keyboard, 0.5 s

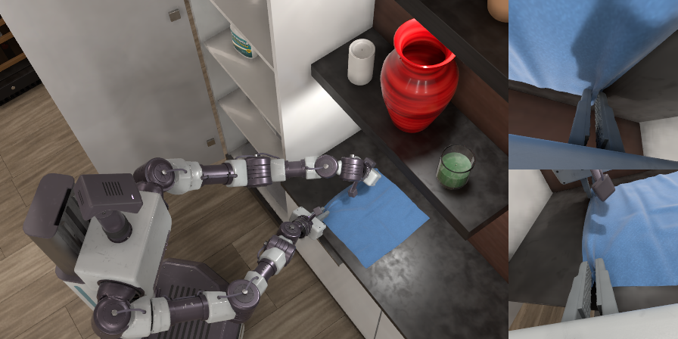R 57 2029 961, 57 54 62, 73 1 -68, 10. L 231 2034 1103, 41 83 38, -68 0 73, 9. Camera 2037, -8 87 49, 100 9 0

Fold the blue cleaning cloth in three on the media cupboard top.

R> d4 s2 x5 L> d3 f1 s2 x5
